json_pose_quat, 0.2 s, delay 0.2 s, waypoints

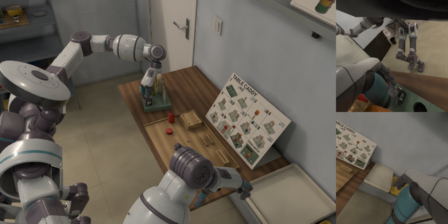R 675 -497 337, 0 0 -100, 100 0 0, 119, tips 21 -14 152, 30 130 154, 6 130 155. L 638 360 91, 0 0 -100, 61 80 0, 22, tips 21 -36 153, 34 -79 154, 8 -77 155. Camera 386 -908 1122, 21 71 -67, 96 -28 0
{"right": {"position": [0.675, -0.497, 0.337], "rotation": [0.000, 0.707, 0.707, 0.000], "gripper": 0.119, "thumb": [0.021, -0.014, 0.152], "index": [0.030, 0.130, 0.154], "middle": [0.006, 0.130, 0.155]}, "left": {"position": [0.638, 0.360, 0.091], "rotation": [0.000, 0.320, 0.947, 0.000], "gripper": 0.022, "thumb": [0.021, -0.036, 0.153], "index": [0.034, -0.079, 0.154], "middle": [0.008, -0.077, 0.155]}}

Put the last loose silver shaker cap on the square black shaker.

{"right": {"position": [0.676, -0.498, 0.337], "thumb": [0.021, -0.013, 0.152]}, "left": {"position": [0.638, 0.361, 0.089], "rotation": [0.000, 0.305, 0.952, 0.000], "gripper": 0.024, "thumb": [0.021, -0.035, 0.153], "index": [0.034, -0.080, 0.154], "middle": [0.008, -0.079, 0.155]}}
